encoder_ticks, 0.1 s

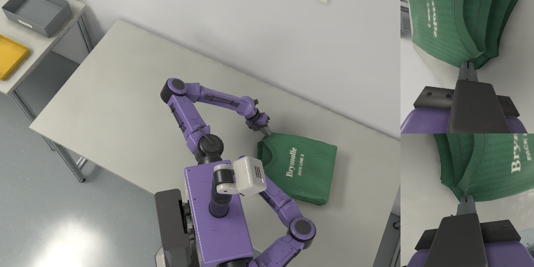R joints 83 -22 75 93 -85 -107 87, 292 200 890, 40 2 -92, 84 -42 36, 3. L joints 81 112 71 123 -66 -35 -116, 395 414 888, 53 -36 -77, -69 34 -63, 3. Torso joints 776. Base. Camera -94 -371 2582, 9 44 -89, 98 -20 1
2991,1799,2906,3101,1081,829,3037,3,2966,3327,2859,3444,1299,1645,726,3,776,0,0,2048

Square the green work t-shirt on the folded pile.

2982,1801,2902,3101,1069,845,3028,4,2969,3330,2842,3439,1307,1657,701,0,775,0,0,2048
